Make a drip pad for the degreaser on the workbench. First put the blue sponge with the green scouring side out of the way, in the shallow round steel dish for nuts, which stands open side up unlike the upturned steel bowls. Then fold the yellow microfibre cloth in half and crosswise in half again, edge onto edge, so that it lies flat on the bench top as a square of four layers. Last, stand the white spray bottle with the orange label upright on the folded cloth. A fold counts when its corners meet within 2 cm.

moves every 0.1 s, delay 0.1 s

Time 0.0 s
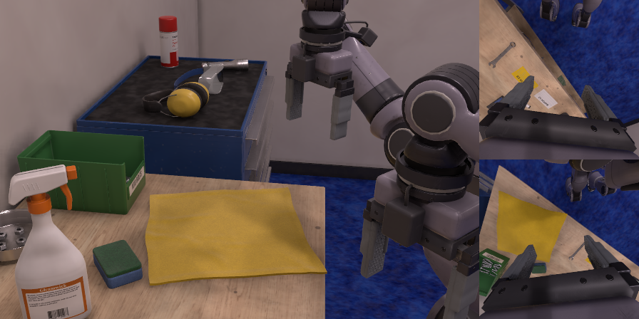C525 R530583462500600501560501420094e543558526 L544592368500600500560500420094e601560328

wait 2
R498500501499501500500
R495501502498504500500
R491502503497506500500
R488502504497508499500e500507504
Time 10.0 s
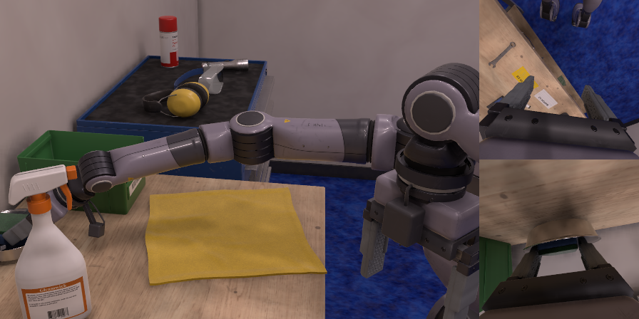C525 R392643475422562510488500401072e505598488 L544592368500600501561501420094e601559328

R512474499500499499500 L507523535511488504500e504505491
R516476496500499497489 L508529543514486504484
R522479491500498494500 L508531547516484505500
R528484488500497490471 L507531548516483505487
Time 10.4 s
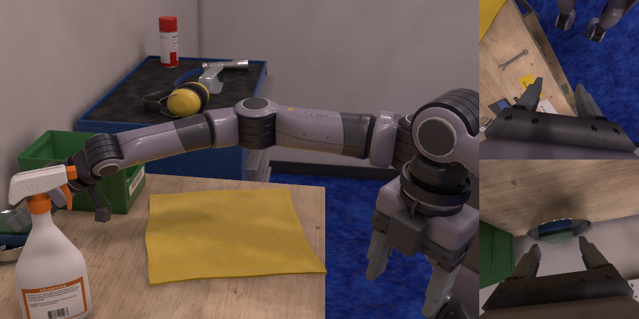C525 R398632474423564509489500401075e508592497 L547603384493598516573516434063e602563324

R535490485501496486500 L506531548516483505500
R539497483501495484488e506488511 L504531549516483506487
R542503483501495484500e507492512 L500531549516483506500
R543507483500496484500 L497530549517483505495
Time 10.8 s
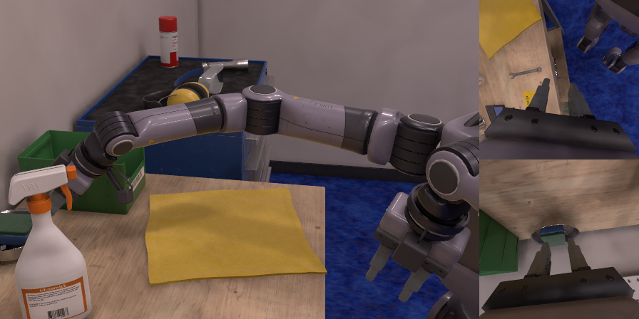C525 R413629468436577505495503400034e510588503 L550616404479591535585535460037e599569324

R543512484500496485500 L494529550520483501500
R542515484499495487500 L492528551522484497500e481520515
R542517486499495488500 L488528551524485493500e479528518
R542518486499496489503 L485527550526486490500e479536520
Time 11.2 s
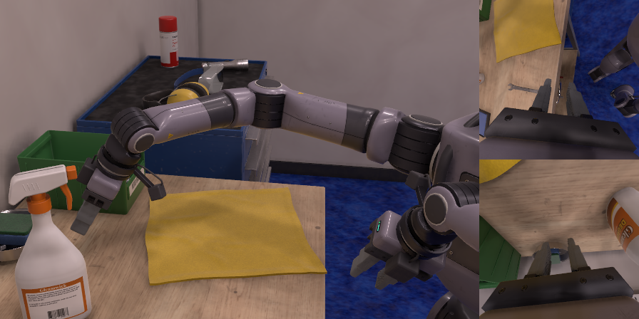C525 R431634461452588502502503400034e513589507 L547628425470579553591540492032e591577331

R541519486500496489500 L481526549526486489500e481545520
R540519487499496490500 L478524548526486489500e483549523
R538519488499497491500 L476524547525486489500
R536518489499497491495 L476523544524487490500
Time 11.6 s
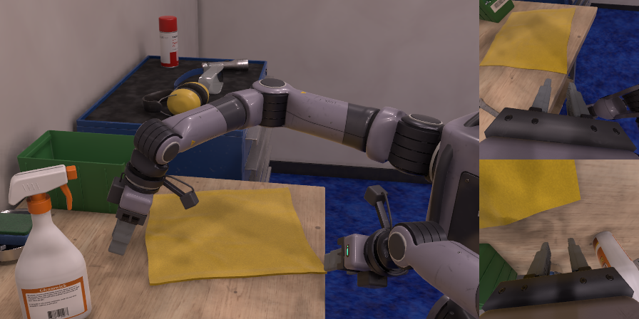C525 R448641456465594498508502400037e515590511 L540638446469560574595520523032e584597341

R531516490500497492500 L479519537521489492500
R524512492500498494500 L483514528516491494500
R514507495 L490508515508495497500
L495503505503498499500
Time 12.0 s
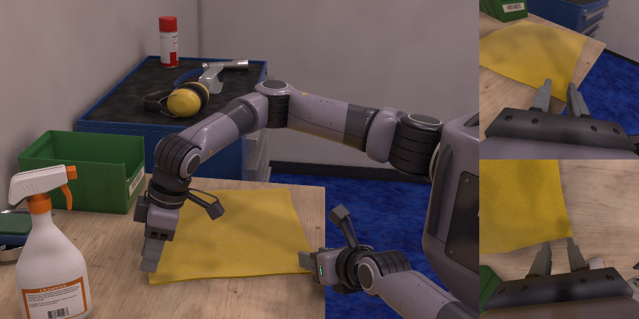C525 R460647452474597497512500401032e516591512 L532645460464543583592500540032e583612350

R500500500
hold
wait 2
R500501499 L500501500
R501503499 L499503500
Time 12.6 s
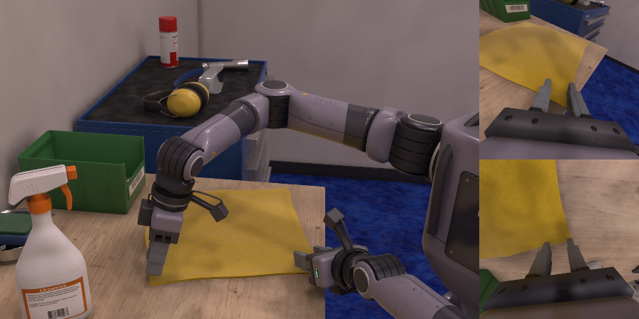C525 R461647452474597497512500401032e516591512 L531645461464542583592500540032e583613350

R502504499499500500500 L499505501
R501505499 L499505501
R501505499 L499505500
R500505499 L500505500
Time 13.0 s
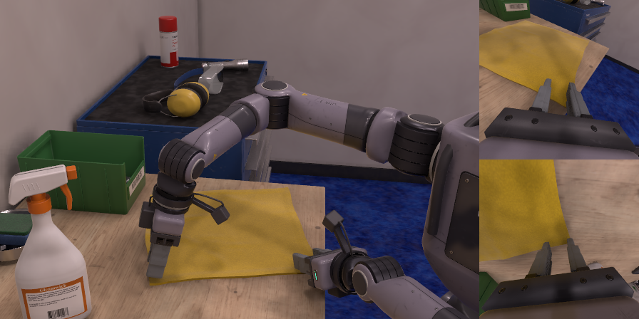C525 R461649451474597496512499401032e516592513 L531647461464542583592500540032e583614351

R500505500 L500506500
R500505501 L500506500
R500500500 L500500500500500500500
L500500500499500500500
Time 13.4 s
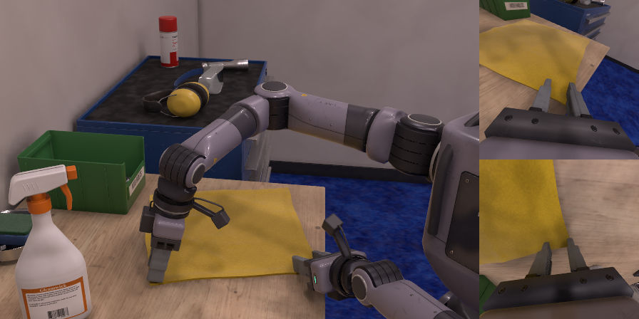C525 R461651451474597497512500401032e516592513 L531648461463541583592500540032e583614351

hold
hold
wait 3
R500501501
R500504501501499500500
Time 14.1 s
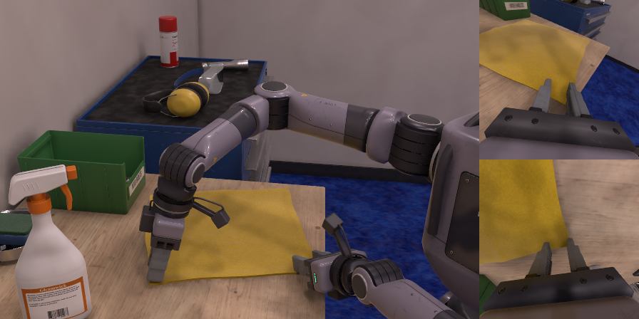C525 R461650451474597496512499401032e516592513 L531648461463542583592500540032e583614351

R500505501
R500505500
R500505500
R500507500
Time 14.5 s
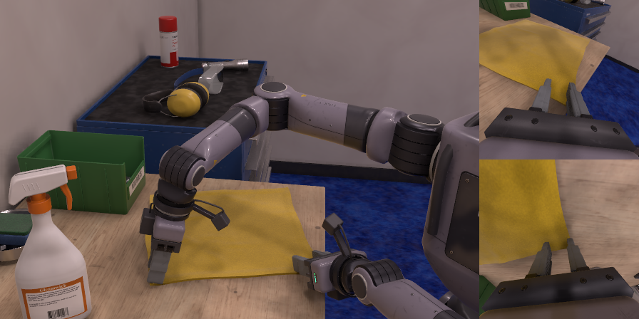C525 R461652451474597497513500401032e516592512 L531648461463542583592500540032e583614351

R500500500
hold
hold
L500500500
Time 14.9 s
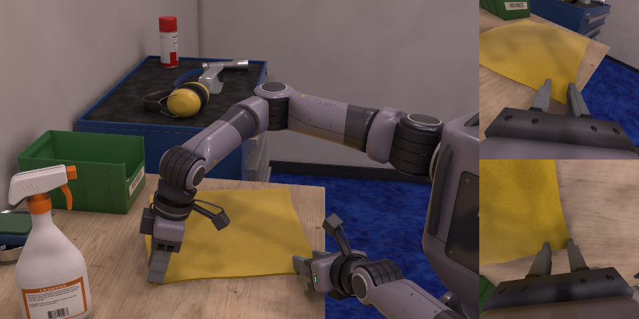C525 R461651451474597497513500401032e516592512 L531648461463542583592500540032e583614351

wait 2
R499501500500500500490 L499500500500500500490
R499502500500500500490 L499501501500500500490
R499502500499501500490 L499501501500500500490
hold
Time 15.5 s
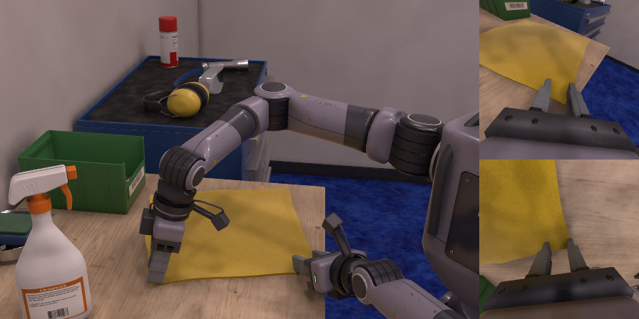C525 R461652451474597497512500401029e516592512 L531648461463542583592500540032e583614351

R500502500500500500490 L500501501
R500502500500500500490 L500501501499500499490
R500502500500500500494 L500501501499500499490
R500502500500500500494 L500501501500500500490
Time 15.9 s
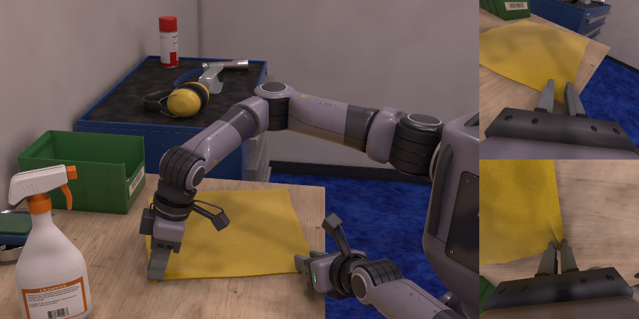C525 R461652451474597497512500401005e516592512 L531648461463542583591500540022e583614352

L500501500500500500490
L500501500500500500494
L500501500500500500495
hold
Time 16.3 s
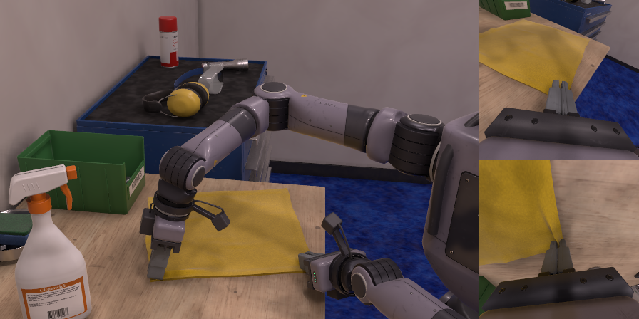C525 R461652451474597497512500401005e516592512 L531648461463542583591500540004e583614351

hold
R498489502500503501500 L497487497
R496474504500507502500 L494473493501499500490
R494459505500510503500 L491459491502499501500
